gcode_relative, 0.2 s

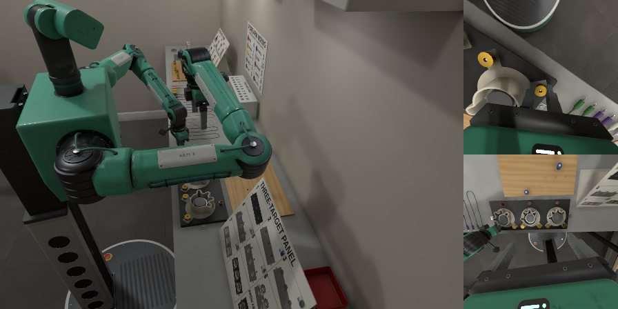R 423 31 367, 0 0 -100, 0 -100 0, 110. L 393 323 18, 0 0 -100, -25 97 0, 22. Base. Camera 215 -825 900, 29 73 -62, 94 -34 3

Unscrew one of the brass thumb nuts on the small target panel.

T2 G91 G1 X0.0 Y0.0 Z0.0 A0.0 B0.0 C14.1 S0.0
